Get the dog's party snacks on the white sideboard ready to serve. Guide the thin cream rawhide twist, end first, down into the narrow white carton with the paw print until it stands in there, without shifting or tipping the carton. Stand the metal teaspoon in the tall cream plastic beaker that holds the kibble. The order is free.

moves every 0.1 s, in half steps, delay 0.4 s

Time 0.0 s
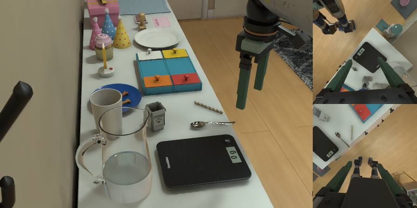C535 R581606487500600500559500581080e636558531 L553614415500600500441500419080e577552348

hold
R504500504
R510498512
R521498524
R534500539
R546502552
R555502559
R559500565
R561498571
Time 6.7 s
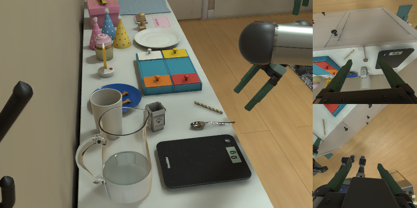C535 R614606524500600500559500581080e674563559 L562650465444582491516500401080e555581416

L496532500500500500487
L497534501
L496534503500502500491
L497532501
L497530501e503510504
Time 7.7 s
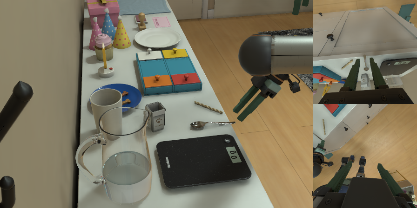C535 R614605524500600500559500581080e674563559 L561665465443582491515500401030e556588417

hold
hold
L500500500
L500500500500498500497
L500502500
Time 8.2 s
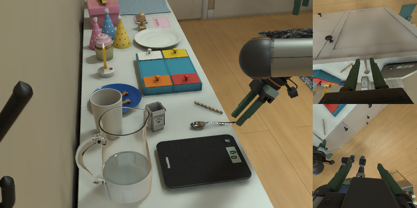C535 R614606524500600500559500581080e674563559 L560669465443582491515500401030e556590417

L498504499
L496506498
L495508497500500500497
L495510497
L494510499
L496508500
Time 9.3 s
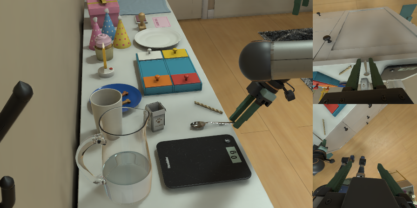C535 R614606524500600500559500581080e674563559 L559671464443582490516500401024e556592417

L500500500500500500493
hold
L500500500500500500493
L500500500500500500493
L500500500500500500495
hold
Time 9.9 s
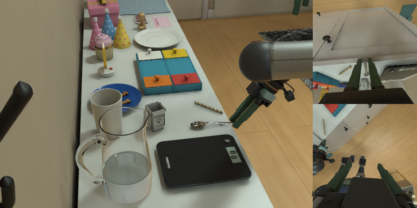C535 R614606524500600500559500581080e674563559 L559672464443582490516500401017e556592417

L500500500500500500497
hold
L500500500500500500497
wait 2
L500494500
L498486499
L498478499
L498472499
L496468498
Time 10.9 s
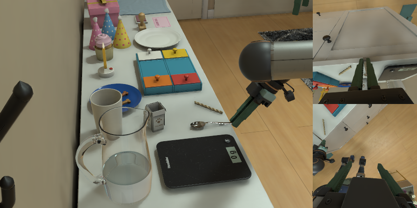C535 R614606524500600500559500581080e674563559 L559672464443582490516500401009e556592417

L495466497500502500500e495474493
L494466499497506501500
L494468499493510501500
L489468499489518499500
L485470499485522499500
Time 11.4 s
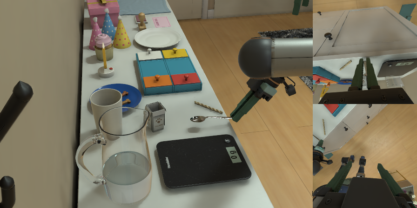C535 R614606524500600499559500581080e674563559 L558665464443582490516500401009e555589415

L484470496484524501500
L486470497484526501500
L486476497484526501500
L485482499484524501500
L487486498487518500500
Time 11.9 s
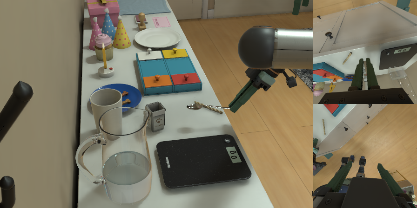C535 R614606524500600500559500581080e674563559 L555657463442581492503492400009e554581413

L491490500491512500500
L496496500496508500500
hold
hold
L497496501497504501500e501490503
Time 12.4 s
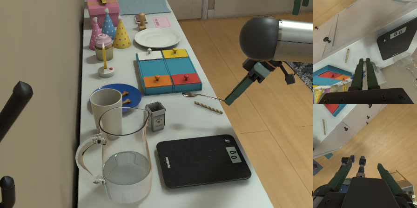C535 R614606524500600500559500581080e674563559 L551650463440580493481478404009e553576410

L495492502493508501500e502484505
L491488500491514500500
L489486499488518501500
L487480498484524501500
L487478500479528501500
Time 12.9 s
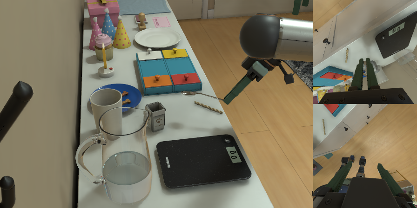C535 R614606524500600500559500581080e674563559 L551650463440580494477475406009e553574410

L482472500479530501500
L477468497479530501500
L475464496479528501500
L471460499479528501500
L469460500481530502500e505466480
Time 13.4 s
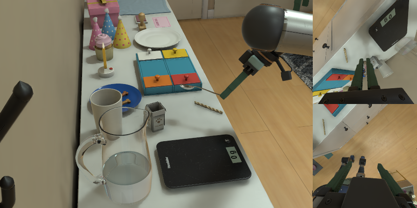C535 R614606524500600500559500581080e674563559 L548645463438579495460463416009e554569409

L467462499480530504500
L466464496479530503500
L467466495479528503500
L467466495479528503500
L469468496479528503500
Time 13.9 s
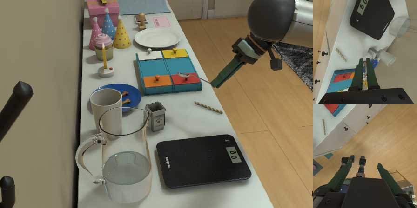C535 R614606524500600499559500581080e674563559 L540635463437577498440449439009e554561403

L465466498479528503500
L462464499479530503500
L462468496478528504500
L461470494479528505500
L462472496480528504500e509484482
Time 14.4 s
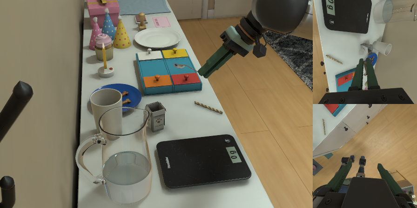C535 R614606524500600499559500581080e674563559 L531626462434575500428438469009e556555397

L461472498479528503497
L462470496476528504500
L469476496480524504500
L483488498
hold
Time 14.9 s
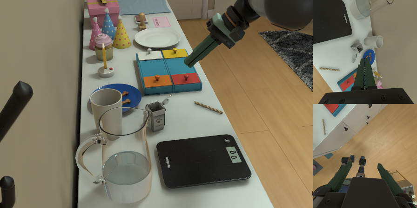C535 R614606524500600500559500581080e674563559 L521617461432574503426432502001e557551391

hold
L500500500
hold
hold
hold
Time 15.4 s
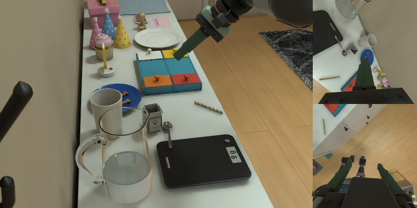C535 R614606524500600500559500581080e674563559 L514612461431573505430432522000e558549389

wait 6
L499506497501500498514
L498514495503500495517
L498522490504498491500
L496528487506498487508
L496534485508498484500
L498540481509496482503
L496548480511496479500
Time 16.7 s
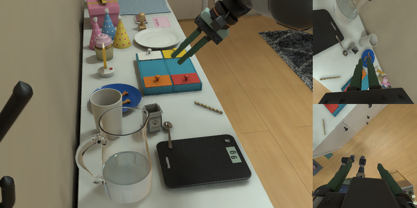C535 R614606524500600500559500581080e674563559 L514614460433574505428434521016e558550388

L495556479512496477503
L494554477513496475500
L496552478513494473500e501524471
L497548479515494474500e502524474
L498548481513496473500e501524480
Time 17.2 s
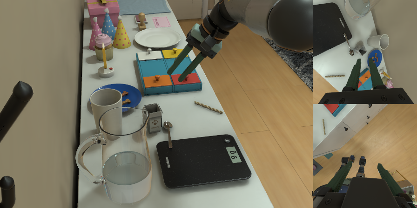C535 R614606524500600499559500581080e674563559 L513625455447584510417446514026e557556382

L496550485514496471500
L496550487513496473500
L496548487514496476500
L496544487514494476500
L497542487512496477500
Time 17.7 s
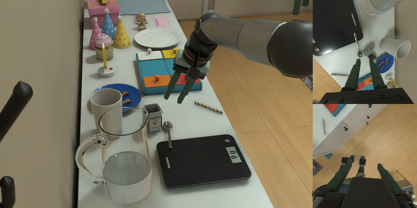C535 R614606524500600499559500581080e674563559 L512640449469593519406467504026e557563375

L500540487510496480500
L499536488508496484500
L498534490506498487500
L497528492504498491500
L499522493504498493500
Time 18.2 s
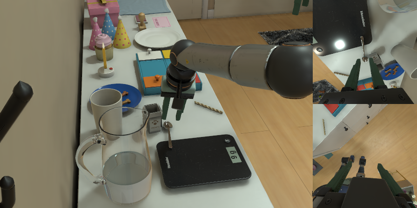C535 R614606524500600500559500581080e674563559 L511652446490595530401490498026e556572373

L500516496
L499512497
hold
hold
L500500500
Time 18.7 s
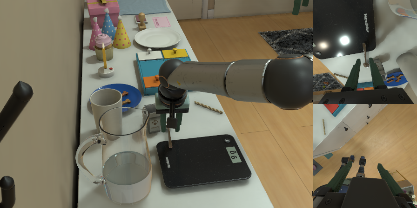C535 R614606524500600500559500581080e674563559 L511660444499594534400500495026e556577373

hold
L500500500500500500497
L498504499500500500497
L498508499
L499510502
L500510504
L500512504
L499512502
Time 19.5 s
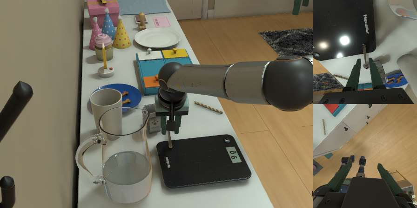C535 R614606524500600500559500581080e674563559 L510661443498594534400500495023e556578373

L499510502500500500497e496498509
L501510503
L500510504
L501512503
L500512504
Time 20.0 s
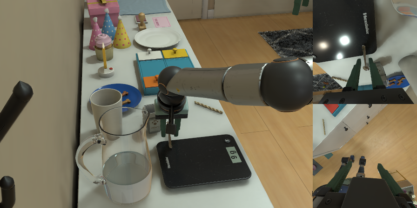C535 R614606524500600500559500581080e674563559 L510664444498594534400500495023e555580375

L498510504
L499510502
L499508502
L499504502
hold
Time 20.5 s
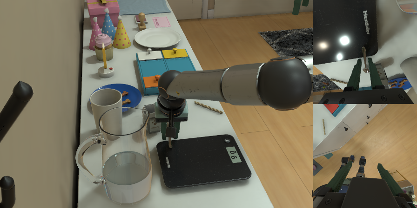C535 R614606524500600500559500581080e674563559 L510667445499594534400500495020e555580377

hold
L500500500500500500495
hold
hold
L500500500500500500495
hold
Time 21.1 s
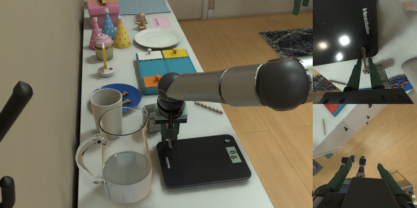C535 R614606524500600500559500581080e674563559 L510669445498594534400500495020e555581378

L500500500500500500497
hold
L500500500500500500497
hold
hold
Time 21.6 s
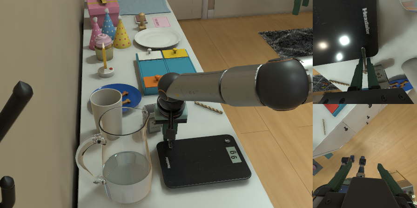C535 R614606524500600500559500581080e674563559 L510669445498594534400500495010e555581378

L500500500500500500505
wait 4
L503496499
L504492500
L506486501497502501500
L507482499496502500500
L506480501491504500500
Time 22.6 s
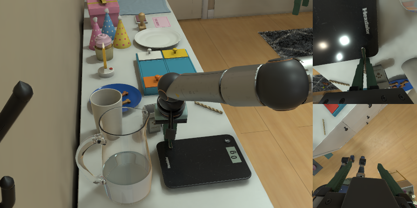C535 R614606524500600500559500581080e674563559 L510669445499594534400500495006e555581378

L506478501489508499500
L504476500485510499500
L500474500482512500500
L499474502479516501500
L496474503478518500500
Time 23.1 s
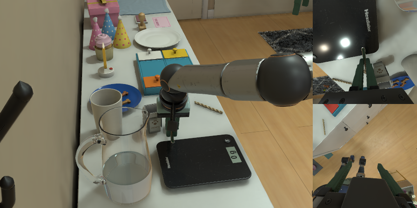C535 R614606524500600500559500581080e674563559 L512664446499595530400500498006e555579377

L492474503477520502500
L492474503478522504500
L494478504478522504500e497480546
L496480504478522504500e500478545
L496480504479524507500
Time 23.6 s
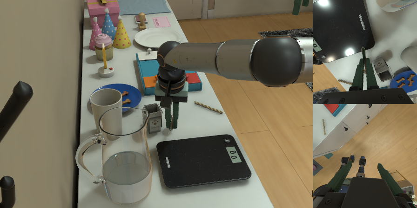C535 R614606524500600500559500581080e674563559 L511657446502599512401500512006e553574385

L495480506479524507500
L496482509480524508500
L496484509480526508500
L496484507479526510500
L496484507481526511500e502500519
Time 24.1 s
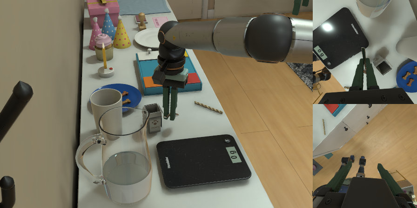C535 R614606524500600500559500581080e674563559 L510651447496600491406500533006e553569397

L497484510483528512500
L499486511483528512500
L499486511485528513500
L502488510485528513500
L502490510487528513500e500500500
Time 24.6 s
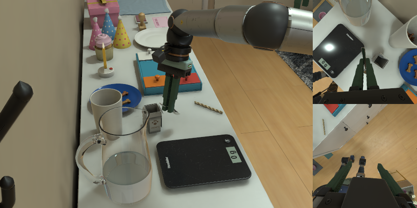C535 R614606524500600500559500581080e674563559 L509647449483595475417500555006e553567405

L502490510487528513500
L502492510488528514500
L504490511490530515500
L504490509490530515500
L505490507490530515500e497504483
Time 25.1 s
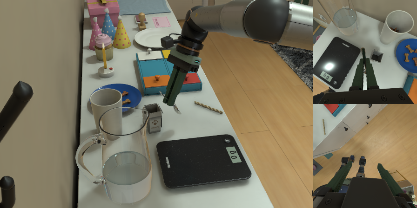C535 R614606524500600499559500581080e674563559 L509643452464588469435500576006e554565408

L505490507492532516500e497502479
L506492505495532515500e499494479
L506494505495530515500e498500477
L506494505495530515500e496510471
L505494503496532516500e496510462
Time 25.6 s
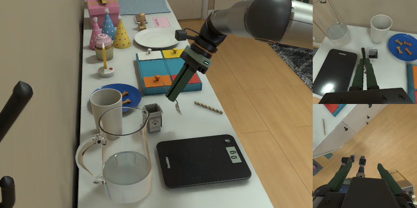C535 R614606524500600499559500581080e674563559 L510641455444579475459500591006e554564406

L505492503499532515500
L508494502499532515500e498516454
L506494501500532513500e499526448
L503496499501530512500e502526447
L501494498500528509500
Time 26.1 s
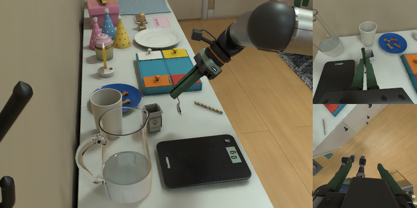C535 R614606524500600499559500581080e674563559 L512639456427568491488500599006e553565398

L502496496501522507500
L499496497502518505500e506512461
L497498496501514503500
L497498496501508503500e504516473
L498498499499504502500
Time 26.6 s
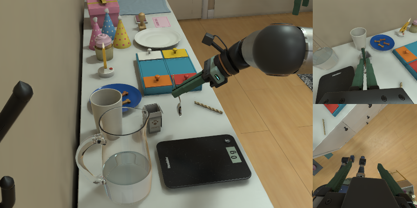C535 R614606524500600499559500581080e674563559 L513637456421560513516500599006e554569385

hold
hold
hold
L497492496
L494484495
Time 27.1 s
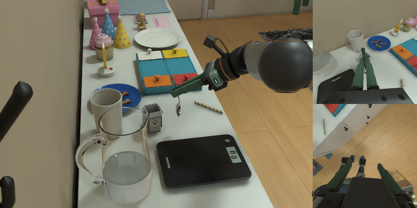C535 R614606524500600500559500581080e674563559 L513637455421557520525500597006e555573378

L490476493
L488470492
L483468489
L479466489
L470462487
L463460488
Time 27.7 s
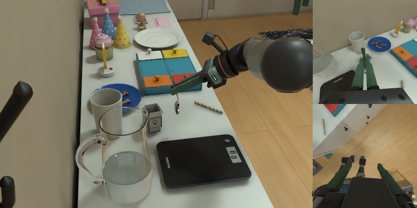C535 R614606524500600499559500581080e674563559 L511634454421557520525500597006e555571376

L458460490
L454464493
L450468493
L447474494
L448478496e500488504
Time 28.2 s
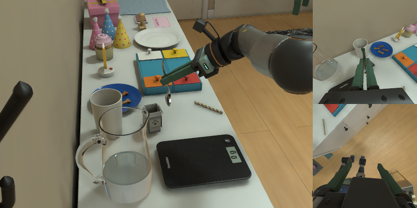C535 R614606524500600499559500581080e674563559 L504624451421558520525500597006e557568371

L449482499e498490508
L447486503e495494515
L444492505e493494523
L445496508
L448498510
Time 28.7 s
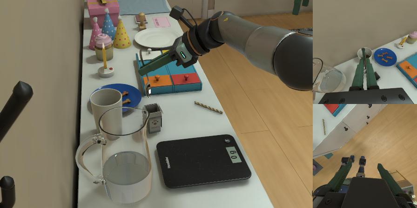C535 R614606524500600500559500581080e674563559 L491616450421558520525500597006e558566370

L449500512
L450506515
L454508515
L460510513
L467508513502500501500
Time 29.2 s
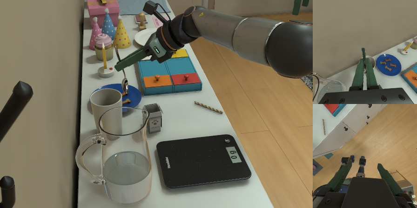C535 R614606524500600500559500581080e674563559 L476614451421558520525500597006e556565377

L474508512
L484506510
L488504505
L494502504
hold
